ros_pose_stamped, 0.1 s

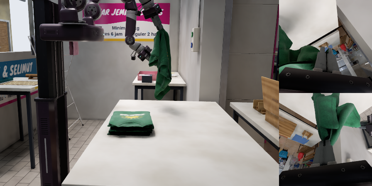R 478 40 497, 46 25 -85, -71 67 -19, 3. L 459 241 284, 76 9 -64, 36 76 53, 7. Base. Camera 472 -1478 400, -7 98 -18, 100 7 1
right_pose: {position: {x: 0.4776, y: 0.0395, z: 0.4973}, orientation: {x: -0.404, y: 0.872, z: 0.018, w: 0.275}}
right_gripper: {position: 0.0033}
left_pose: {position: {x: 0.4594, y: 0.2414, z: 0.2837}, orientation: {x: 0.292, y: 0.858, z: 0.180, w: 0.381}}
left_gripper: {position: 0.0066}
base: {forward: 0.0000, left: 0.0000, turn_left: 0.000}

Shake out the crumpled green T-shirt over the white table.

right_pose: {position: {x: 0.4760, y: 0.0358, z: 0.4851}, orientation: {x: -0.396, y: 0.875, z: 0.021, w: 0.279}}
right_gripper: {position: 0.0000}
left_pose: {position: {x: 0.4623, y: 0.2540, z: 0.3139}, orientation: {x: 0.331, y: 0.847, z: 0.203, w: 0.362}}
left_gripper: {position: 0.0037}
base: {forward: -0.0001, left: 0.0000, turn_left: 0.000}
